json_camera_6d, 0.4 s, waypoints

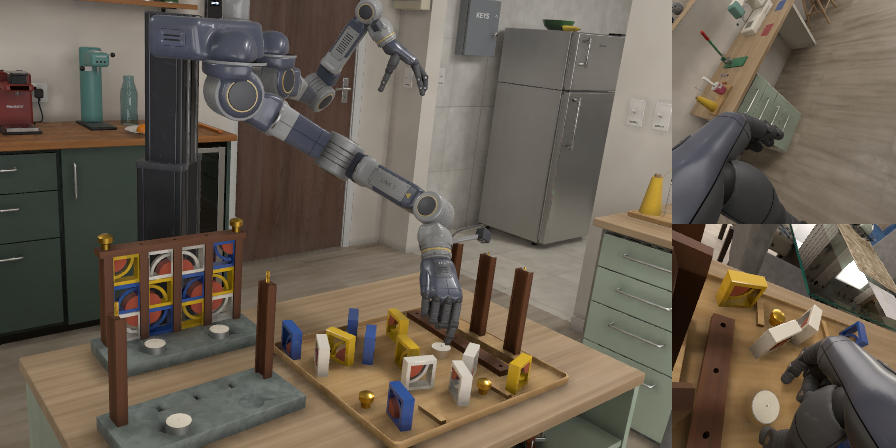R 207 206 1291, -8 96 28, 11 29 -95, 32, tips 15 15 124, 15 79 125, 6 44 74, -10 41 66, -22 39 60. L 188 -383 1904, -8 96 28, -99 -10 6, 96, tips 15 12 123, 21 -106 124, 4 -106 125, -13 -107 122, -28 -104 102. Base. Camera 604, 7 -96 -28
{"right": {"position": [0.207, 0.206, 1.291], "rotation": [0.991, 0.043, 0.130, 0.112, 0.291, -0.950], "gripper": 0.032, "thumb": [0.015, 0.015, 0.124], "index": [0.015, 0.079, 0.125], "middle": [0.006, 0.044, 0.074], "ring": [-0.010, 0.041, 0.066], "little": [-0.022, 0.039, 0.060]}, "left": {"position": [0.188, -0.383, 1.904], "rotation": [-0.088, 0.274, -0.958, -0.993, -0.098, 0.063], "gripper": 0.096, "thumb": [0.015, 0.012, 0.123], "index": [0.021, -0.106, 0.124], "middle": [0.004, -0.106, 0.125], "ring": [-0.013, -0.107, 0.122], "little": [-0.028, -0.104, 0.102]}, "base": [0.000, 0.000, 0.000]}

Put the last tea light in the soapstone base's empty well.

{"right": {"position": [0.206, 0.237, 1.298], "rotation": [0.990, 0.028, 0.137, 0.123, 0.296, -0.947], "gripper": 0.032, "thumb": [0.015, 0.015, 0.124], "index": [0.015, 0.079, 0.125], "middle": [0.006, 0.044, 0.074], "ring": [-0.010, 0.040, 0.066], "little": [-0.021, 0.039, 0.060]}, "left": {"position": [0.188, -0.383, 1.905], "rotation": [-0.087, 0.274, -0.958, -0.993, -0.098, 0.063], "gripper": 0.096, "thumb": [0.015, 0.012, 0.123], "index": [0.021, -0.106, 0.124], "middle": [0.004, -0.106, 0.125], "ring": [-0.013, -0.107, 0.122], "little": [-0.028, -0.104, 0.102]}, "base": [0.000, 0.000, 0.000]}
